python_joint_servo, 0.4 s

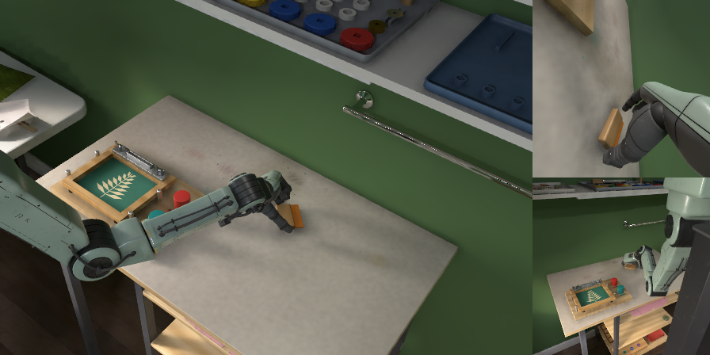R joints 12 22 78 29 -60 -88, 759 -68 33, 49 -30 -82, 52 85 0, 63, tips 19 1 149, 19 113 150, 8 53 82, -13 48 74. Torso joints 780. Base. Camera 19 -813 1148, 48 54 -69, 77 -63 5
arm.servo_j([0.213, 0.379, 1.366, 0.503, -1.039, -1.541])
arm.gripper.move(0.063)
arm.move_thumb(0.019, 0.001, 0.149)
arm.move_index(0.019, 0.113, 0.150)
arm.move_middle(0.008, 0.053, 0.082)
arm.move_ring(-0.013, 0.048, 0.074)
torso.move(0.780)
base.move(0.000, 0.000, 0.000)

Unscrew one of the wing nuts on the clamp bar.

arm.servo_j([0.110, 0.305, 1.610, 0.322, -1.188, -1.162])
arm.move_thumb(0.019, 0.000, 0.149)
arm.move_index(0.019, 0.112, 0.150)
arm.move_middle(0.008, 0.053, 0.089)
arm.move_ring(-0.013, 0.049, 0.079)
